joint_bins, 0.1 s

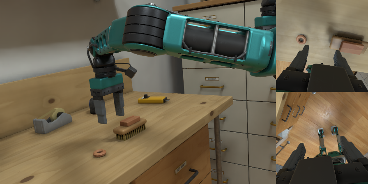R joints 109 3 -79 79 -73 104 -100, 406 56 216, 0 0 -100, 0 -100 0, 94. L joints -13 108 2 75 111 -83 31, 372 603 95, 1 0 -100, 71 -71 1, 68. Torso joints 156. Camera -437 601 327, 97 -10 -20, -13 -99 -11

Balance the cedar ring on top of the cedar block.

128 128 128 127 128 128 128 255 157 126 97 128 126 129 120 184 127
